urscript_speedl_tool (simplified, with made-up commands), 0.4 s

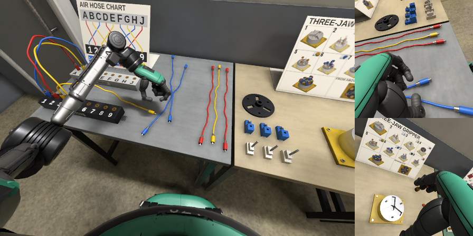R 519 51 127, 0 100 1, 58 -1 82, 96, tips 15 -12 123, 21 106 124, 4 106 125, -13 107 122, -28 104 102. L -84 383 344, 1 93 -36, -100 0 -4, 13, tips 17 -27 106, 17 -67 108, 6 -43 74, -10 -41 66, -22 -40 59. Base. Head 5 48. Camera 474, -1 82 58, 100 1 0

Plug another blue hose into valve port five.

right: speedl(in_tool([0.000, 0.000, 0.000, 0.00, 0.00, 0.00]), a=5)
right: rq_move(0)
right: set_thumb([0.000, 0.000, 0.000])
right: set_index([0.000, 0.000, 0.000])
right: set_middle([0.000, 0.000, 0.000])
right: set_ring([0.000, 0.000, 0.000])
right: set_little([0.000, 0.000, 0.000])
left: speedl(in_tool([-0.003, -0.041, 0.085, -0.04, 0.16, 0.10]), a=5)
left: rq_move(219)
left: set_thumb([0.000, 0.000, 0.000])
left: set_index([0.000, 0.000, 0.000])
left: set_middle([0.000, 0.000, 0.000])
left: set_ring([0.000, 0.000, 0.000])
left: set_little([0.000, 0.000, 0.000])
set_base([0.000, 0.000, 0.000])
set_head([0.00, 0.00])
